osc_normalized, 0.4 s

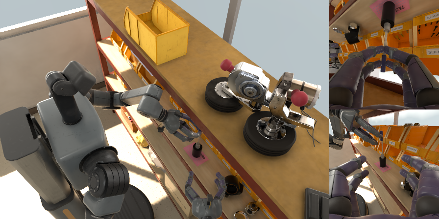R 420 -326 165, 55 81 -17, 83 -56 1, 90, tips 22 -54 176, 22 54 176, -22 54 176, -22 -55 176. L 512 -130 189, 65 -47 -60, 54 84 -7, 0, tips 22 5 174, 22 -7 174, -22 -14 174, -22 12 175. Camera 37 -642 1143, 34 56 -76, 85 -52 0

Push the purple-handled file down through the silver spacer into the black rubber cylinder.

[0.000, 0.000, 0.000, 0.000, 0.000, 0.000, -0.19, 0.000, 0.000, 0.000, 0.000, 0.000, 0.000, 0.000, 0.000, 0.000, 0.000, 0.000, 0.000, -0.003, 0.001, -0.219, 0.000, 0.000, 0.000, 1.00, 0.000, 0.000, 0.000, 0.000, 0.000, 0.000, 0.000, 0.000, 0.000, 0.000, 0.000, 0.000]
